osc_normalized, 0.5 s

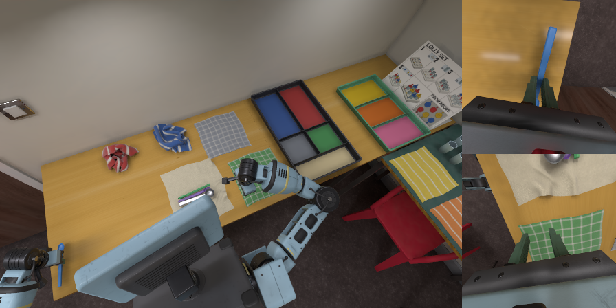R 417 -321 920, 1 1 -100, 100 1 1, 40. L 437 487 852, 1 0 -100, 14 99 0, 11. Base. Camera 124 -91 1943, 41 -22 -89, -39 -92 4

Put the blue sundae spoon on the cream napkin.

[0.000, 0.000, 0.000, 0.000, 0.000, 0.000, 0.28, 0.074, -0.547, 0.291, 0.002, 0.003, 0.389, 0.88, 0.000, 0.000, 0.000]
